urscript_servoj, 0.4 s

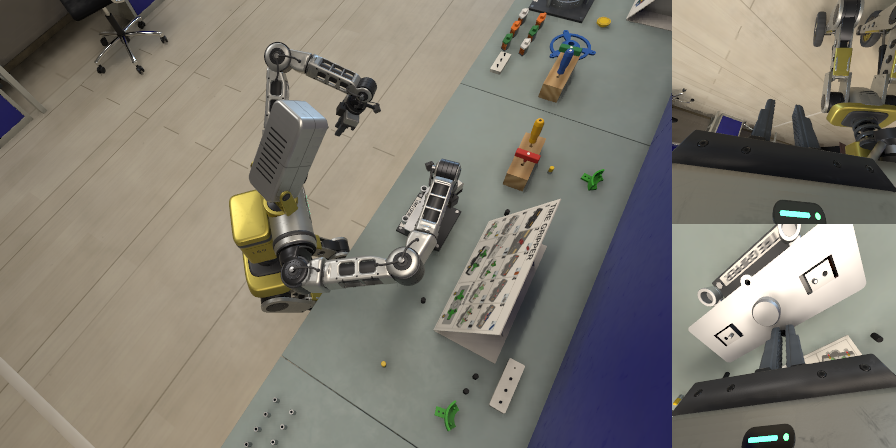R joints 104 19 -91 72 -79 98 -61, 513 -82 117, 0 0 -100, 91 42 0, 7. L joints -20 134 21 114 -43 100 18, 273 319 144, -51 13 -85, -25 -97 0, 26. Torso joints 302. Base. Camera 196 -696 1316, -1 48 -88, 97 -22 -13
servoj([1.8104, 0.3339, -1.5807, 1.2651, -1.3764, 1.7064, -1.0621]) # right
rq_move(239) # right
servoj([-0.3550, 2.3389, 0.3706, 1.9918, -0.7531, 1.7498, 0.3182]) # left
rq_move(195) # left
set_torso([0.302])
set_base([0.000, 0.000, 0.0000])

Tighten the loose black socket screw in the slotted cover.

servoj([1.8329, 0.3365, -1.6169, 1.2708, -1.3497, 1.6814, -0.1554]) # right
rq_move(255) # right
set_base([0.000, 0.000, -0.0003])
